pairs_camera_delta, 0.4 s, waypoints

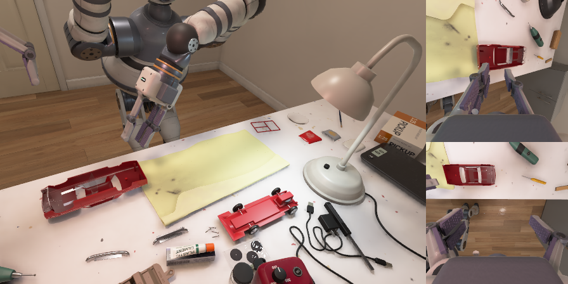R -372 -93 402, -12 77 62, -84 26 -48, 120. L -175 -16 553, -48 86 15, -62 -21 -76, 30. Camera 480, 12 -77 -63

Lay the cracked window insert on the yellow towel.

R: position x=+0 y=+0 z=+0 rotation rx=+0.1 ry=+0.0 rz=+0.0 | L: position x=-61 y=+61 z=-17 rotation rx=-5.5 ry=-4.2 rz=+2.7
